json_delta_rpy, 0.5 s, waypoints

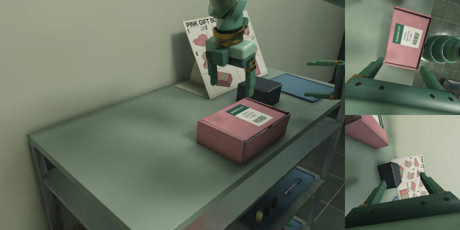R 402 -221 950, 93 34 -12, 12 0 99, 90. L 459 131 1005, 0 -22 -98, -100 0 0, 99. Base. Camera 42 743 1290, 64 -62 -45, -70 -72 1

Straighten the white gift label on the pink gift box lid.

{"right": {"position": {"x": 0.1, "y": -0.3, "z": -0.2}, "rotation": {"roll": 0.1, "pitch": 0.0, "yaw": 0.1}}, "left": {"position": {"x": -0.4, "y": 15.7, "z": 7.1}, "rotation": {"roll": -1.4, "pitch": 0.0, "yaw": 0.0}, "grip": 0.93}}
